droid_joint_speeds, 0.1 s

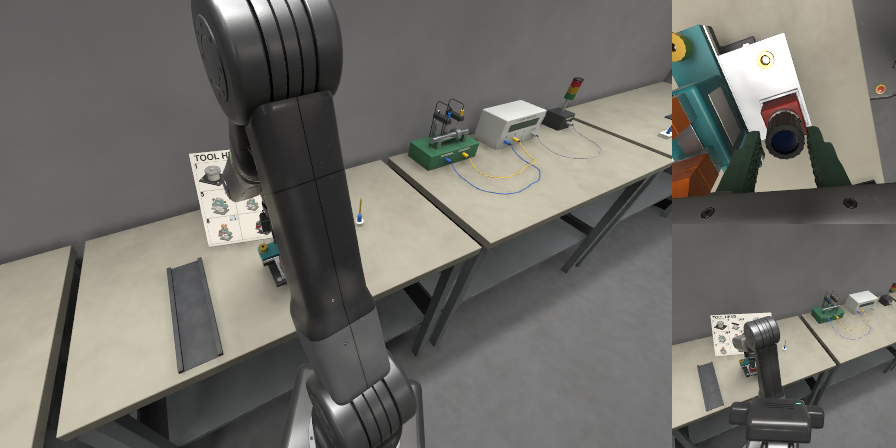R joints -41 30 102 0 49 -71, 411 215 168, 0 0 -100, -93 -37 0, 39. Torso joints 539. Base. Camera -87 13 736, 72 10 -68, 14 -99 0

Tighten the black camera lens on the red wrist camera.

[-0.01, -0.01, 0.02, 0.00, -0.01, -2.06, 0.65, 0.000, 0.000, 0.000, 0.00]
